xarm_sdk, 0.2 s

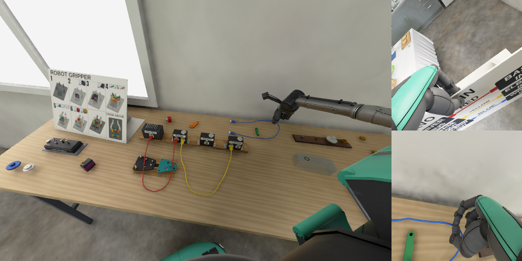R 472 -650 60, 1 -1 -100, 53 -84 1, 0, tips 19 40 107, 22 52 108, 7 45 63, -10 43 56, -22 42 51. L 105 623 380, -7 -14 -99, -45 -88 15, 0, tips 15 -37 125, 21 -50 125, 4 -51 124, -13 -50 122, -27 -53 109. Base. Camera 112 -32 532, 66 -29 -69, -38 -93 3
right.set_servo_cartesian([472.1, -649.8, 60.4, 179.3, -0.3, 32.3])
right.set_gripper_position(0)
right.move_thumb(18.9, 39.5, 107.0)
right.move_index(21.9, 51.9, 107.9)
right.move_middle(6.7, 44.7, 62.7)
right.move_ring(-10.1, 42.5, 55.9)
right.move_little(-21.7, 41.6, 51.0)
left.set_servo_cartesian([104.6, 622.9, 380.4, 171.3, 0.0, -27.1])
left.set_gripper_position(0)
left.move_thumb(15.1, -37.3, 124.9)
left.move_index(21.0, -49.7, 125.3)
left.move_middle(4.2, -50.8, 124.4)
left.move_ring(-13.2, -49.6, 121.7)
left.move_little(-27.3, -53.4, 108.9)
base.move(0.0, 0.0, 0.0)

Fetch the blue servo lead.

right.set_servo_cartesian([472.2, -649.2, 61.7, 179.4, -0.3, 32.4])
right.move_thumb(18.6, 47.5, 102.5)
right.move_index(20.9, 45.2, 103.7)
right.move_middle(6.7, 44.5, 63.3)
right.move_ring(-10.5, 42.1, 56.0)
right.move_little(-21.2, 41.3, 51.3)
left.set_servo_cartesian([104.3, 622.9, 381.3, 171.3, 0.0, -27.1])
left.move_thumb(15.7, -59.0, 116.3)
left.move_index(20.2, -39.7, 121.1)
left.move_middle(4.3, -48.8, 123.3)
left.move_ring(-12.2, -45.7, 119.7)
left.move_little(-27.4, -53.5, 108.9)
base.move(0.0, 0.1, 0.0)
